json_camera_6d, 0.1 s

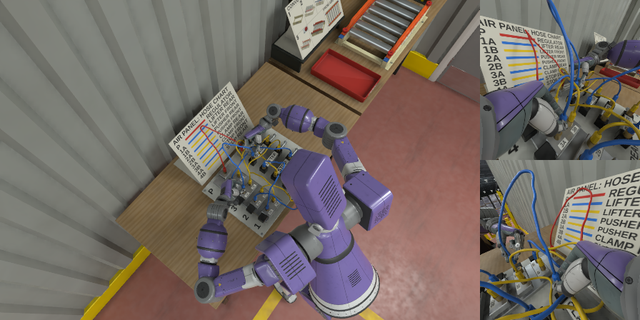R 60 -35 1611, 2 94 34, -100 0 5, 3, tips 16 34 124, 16 58 125, 7 46 63, -10 43 56. L 10 122 1533, 66 5 75, 37 84 -39, 2, tips 16 -35 124, 16 -58 125, 7 -45 62, -10 -43 56. Base. Camera 2370, -2 -43 -90
{"right": {"position": [0.060, -0.035, 1.611], "rotation": [-0.041, 0.342, -0.939, -0.999, 0.005, 0.045], "gripper": 0.003, "thumb": [0.016, 0.034, 0.124], "index": [0.016, 0.058, 0.125], "middle": [0.007, 0.046, 0.063], "ring": [-0.010, 0.043, 0.056]}, "left": {"position": [0.010, 0.122, 1.533], "rotation": [0.649, -0.533, -0.543, 0.371, 0.845, -0.386], "gripper": 0.002, "thumb": [0.016, -0.035, 0.124], "index": [0.016, -0.058, 0.125], "middle": [0.007, -0.045, 0.062], "ring": [-0.010, -0.043, 0.056]}, "base": [0.000, 0.000, 0.000]}

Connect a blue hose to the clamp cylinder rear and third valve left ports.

{"right": {"position": [0.060, -0.034, 1.612], "rotation": [-0.037, 0.334, -0.942, -0.999, 0.002, 0.040], "gripper": 0.000, "thumb": [0.017, 0.050, 0.119], "index": [0.018, 0.042, 0.119], "middle": [0.007, 0.046, 0.063], "ring": [-0.010, 0.043, 0.056]}, "left": {"position": [0.010, 0.123, 1.534], "rotation": [0.649, -0.533, -0.543, 0.371, 0.845, -0.386], "gripper": 0.000, "thumb": [0.018, -0.061, 0.113], "index": [0.021, -0.032, 0.113], "middle": [0.007, -0.045, 0.062], "ring": [-0.010, -0.043, 0.056]}, "base": [0.000, 0.000, 0.000]}
